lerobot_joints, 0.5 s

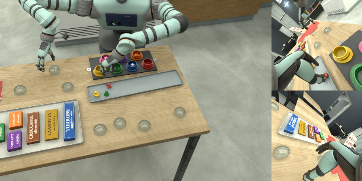R joints 135 94 -97 111 -130 94 -137, 595 -341 931, 0 0 -100, 90 -43 0, 71, tips 13 -3 105, 18 81 106, 4 81 105. L joints 128 47 -90 89 125 -54 14, 591 -50 878, 0 0 -100, -39 92 0, 20, tips 13 -17 105, 13 -61 106, 5 -36 62. Torso joints 74. Base. Camera 1514 69 1822, -65 2 -76, -1 100 3
{"right_j1.pos": 134.6, "right_j2.pos": 94.1, "right_j3.pos": -97.0, "right_j4.pos": 111.0, "right_j5.pos": -130.4, "right_j6.pos": 93.6, "right_j7.pos": -136.7, "right_grip.pos": 88, "right_thumb_x.pos": 13.0, "right_thumb_y.pos": -2.8, "right_thumb_z.pos": 104.7, "right_index_x.pos": 18.0, "right_index_y.pos": 81.3, "right_index_z.pos": 105.8, "right_middle_x.pos": 3.5, "right_middle_y.pos": 80.9, "right_middle_z.pos": 105.2, "left_j1.pos": 128.1, "left_j2.pos": 46.7, "left_j3.pos": -90.3, "left_j4.pos": 89.3, "left_j5.pos": 124.8, "left_j6.pos": -53.8, "left_j7.pos": 14.4, "left_grip.pos": 24, "left_thumb_x.pos": 13.0, "left_thumb_y.pos": -16.6, "left_thumb_z.pos": 104.6, "left_index_x.pos": 12.8, "left_index_y.pos": -61.1, "left_index_z.pos": 105.5, "left_middle_x.pos": 4.8, "left_middle_y.pos": -36.3, "left_middle_z.pos": 61.6, "t1.pos": 73.7, "forward.pos": 0.0, "left.pos": 0.0, "turn_left.pos": 0.0}

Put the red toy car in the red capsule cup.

{"right_j1.pos": 134.5, "right_j2.pos": 94.1, "right_j3.pos": -97.0, "right_j4.pos": 111.0, "right_j5.pos": -130.4, "right_j6.pos": 93.5, "right_j7.pos": -136.7, "right_grip.pos": 88, "right_thumb_x.pos": 13.1, "right_thumb_y.pos": -2.8, "right_thumb_z.pos": 104.7, "right_index_x.pos": 18.0, "right_index_y.pos": 81.5, "right_index_z.pos": 105.7, "right_middle_x.pos": 3.6, "right_middle_y.pos": 81.1, "right_middle_z.pos": 105.2, "left_j1.pos": 128.5, "left_j2.pos": 45.1, "left_j3.pos": -93.8, "left_j4.pos": 86.1, "left_j5.pos": 120.8, "left_j6.pos": -51.0, "left_j7.pos": 19.9, "left_grip.pos": 24, "left_thumb_x.pos": 12.9, "left_thumb_y.pos": -16.5, "left_thumb_z.pos": 104.8, "left_index_x.pos": 12.8, "left_index_y.pos": -62.0, "left_index_z.pos": 105.3, "left_middle_x.pos": 4.8, "left_middle_y.pos": -36.4, "left_middle_z.pos": 61.9, "t1.pos": 74.0, "forward.pos": 0.0, "left.pos": 0.0, "turn_left.pos": 0.0}
